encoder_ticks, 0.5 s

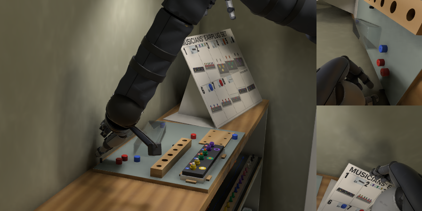R joints 106 9 -75 86 -112 99 -107, 550 46 344, 0 0 -100, 100 0 0, 96, tips 15 -12 123, 21 106 124, 4 106 125, -13 107 122, -28 104 102. L joints -52 130 -20 87 -108 -48 160, 525 509 42, 65 18 -74, -31 95 -4, 5, tips 15 -33 124, 16 -61 125, 6 -44 74, -10 -40 66, -22 -39 59. Torso joints 665. Camera -274 1198 446, 65 -71 -27, -74 -68 3
3255,2150,1189,3030,778,3175,830,96,15,-12,123,21,106,124,4,106,125,-13,107,122,-28,104,102,1451,3530,1821,3037,821,1498,3874,5,15,-33,124,16,-61,125,6,-44,74,-10,-40,66,-22,-39,59,665

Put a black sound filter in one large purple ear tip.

3255,2150,1189,3030,778,3175,830,96,15,-12,123,21,106,124,4,106,125,-13,107,122,-28,104,102,1417,3521,1845,3018,824,1498,3867,5,15,-33,124,16,-60,125,6,-44,73,-10,-40,66,-21,-39,59,665
